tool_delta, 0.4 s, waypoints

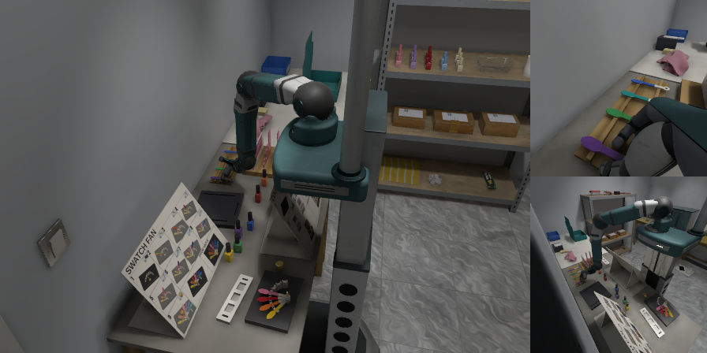R -221 1169 1553, -59 81 0, 11 8 99, 11, tips 15 28 125, 15 65 125, 7 44 75. Base. Camera 1193, -2 60 80, 100 3 0

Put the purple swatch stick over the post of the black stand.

R498500503500500500495t500506500i500496500m500500500 B500500500
